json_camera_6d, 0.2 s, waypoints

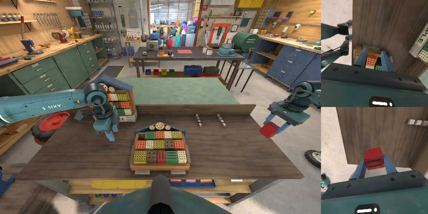R 541 96 544, 0 76 65, -31 -62 72, 47. L -210 119 503, 0 76 65, 0 -65 76, 39. Base. Head 0 40. Camera 589, 0 -77 -64
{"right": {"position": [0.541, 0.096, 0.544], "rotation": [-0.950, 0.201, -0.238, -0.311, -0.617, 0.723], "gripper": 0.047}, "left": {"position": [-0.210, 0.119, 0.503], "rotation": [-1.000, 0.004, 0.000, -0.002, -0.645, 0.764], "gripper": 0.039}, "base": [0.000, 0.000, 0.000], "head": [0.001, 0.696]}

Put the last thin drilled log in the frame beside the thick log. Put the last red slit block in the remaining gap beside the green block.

{"right": {"position": [0.490, 0.090, 0.541], "rotation": [-0.958, 0.183, -0.220, -0.287, -0.615, 0.734], "gripper": 0.038}, "left": {"position": [-0.250, 0.131, 0.473], "rotation": [-1.000, 0.004, 0.000, -0.002, -0.645, 0.764], "gripper": 0.039}, "base": [0.000, 0.000, 0.000], "head": [0.001, 0.696]}
